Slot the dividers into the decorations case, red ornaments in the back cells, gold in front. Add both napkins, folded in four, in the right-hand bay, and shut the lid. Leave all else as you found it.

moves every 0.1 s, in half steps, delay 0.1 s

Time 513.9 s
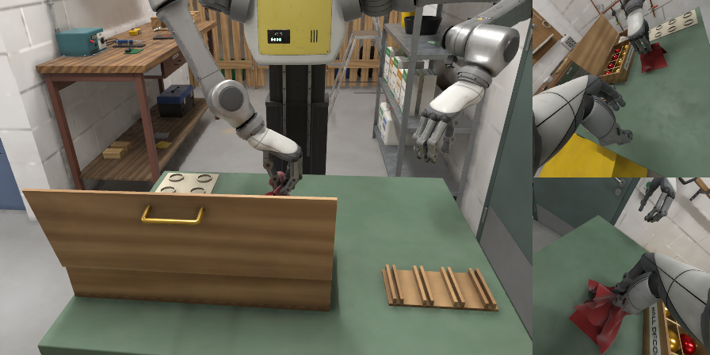C528 R507612457502600502598499481000t516537634i525552635m508554636r488552632e440494498 L587593453500600500586500552050t513482634i525416635m506416635r489416631e664519529

R499472502t506544477
R498480504500500500500t506544477
R498486504t506544477
Rt506544477
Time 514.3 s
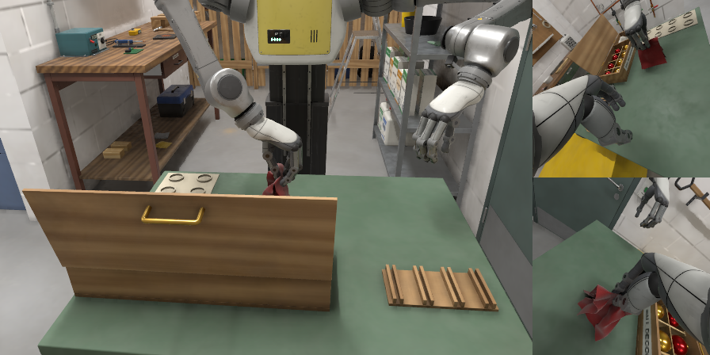C528 R507608457503600501598498481000t516537634i525552635m508554636r488552632e440491499 L587593453500600500586500552050t513482634i525416635m506416635r489416631e664519529

Rt506544477
Rt506544477
Rt506544477
Rt506544477
Rt506544477
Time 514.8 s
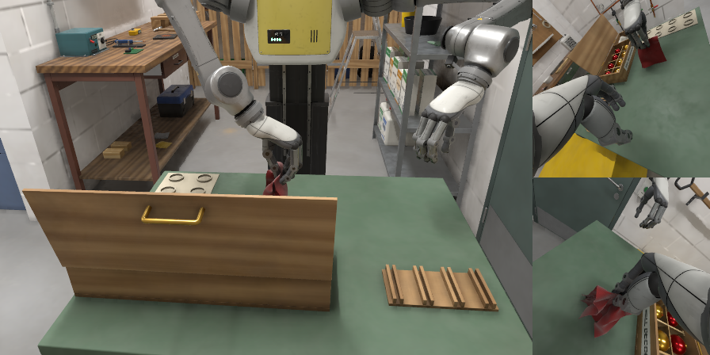C528 R507607457502600501598498481000t516537634i525552635m508554636r488552632e441490499 L587593453500600500586500552050t513482634i525416635m506416635r489416631e664519529

Rt506544477
Rt506544477
Rt506544477
R498492504t506544477
R496484503t506544477
R495476502t506544477
R493468501t506544477
R490464502500504500500t506544477
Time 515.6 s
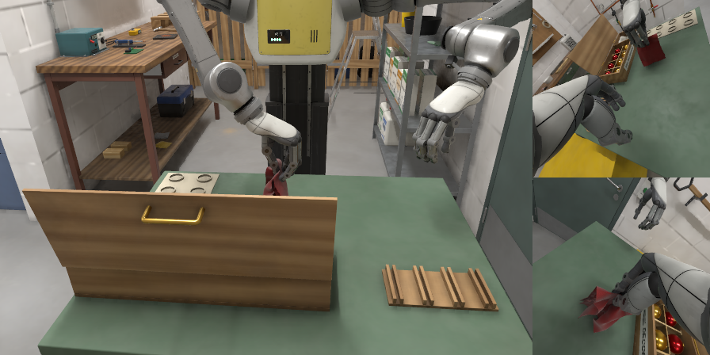C528 R506603457502600501598498481000t516537634i525552635m508554636r488552632e441486500 L587593453500600500586500552050t513482634i525416635m506416635r489416631e664519529

R486466502500508500500t506544477
R479470501500514500500t506544477
R475472501500518500500t506544477
R471474500500524500500t506544477
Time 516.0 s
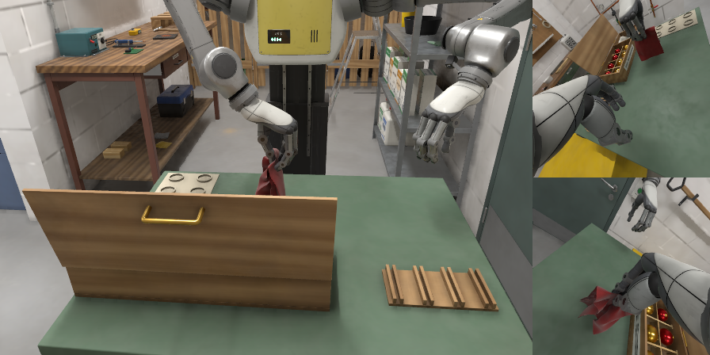C528 R503597456502600501596498474000t516537634i525552635m508554636r488552632e435481504 L587593453500600500586500552050t513482634i525416635m506416635r489416631e664519529

R470476501500526500500t506544477
R472480502500524500500t506544477
R477484502498518499500t506544477
R486490502498510499500t506544477
